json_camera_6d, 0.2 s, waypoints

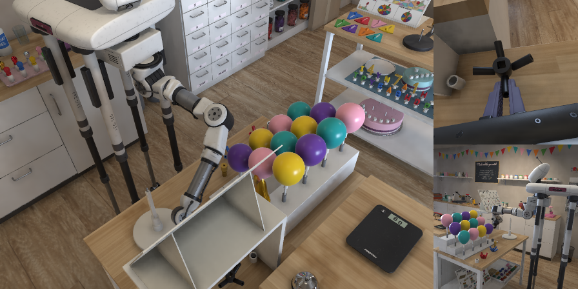R 12 421 1260, 57 81 15, -64 55 -53, 11. Base. Camera 2004, -5 -71 -70
{"arm": {"position": [0.012, 0.421, 1.260], "rotation": [0.512, -0.209, -0.833, -0.640, 0.554, -0.532], "gripper": 0.011}, "base": [0.000, 0.000, 0.000]}

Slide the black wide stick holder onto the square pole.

{"arm": {"position": [0.011, 0.414, 1.251], "rotation": [0.512, -0.210, -0.833, -0.640, 0.554, -0.533], "gripper": 0.000}, "base": [0.000, 0.000, 0.000]}
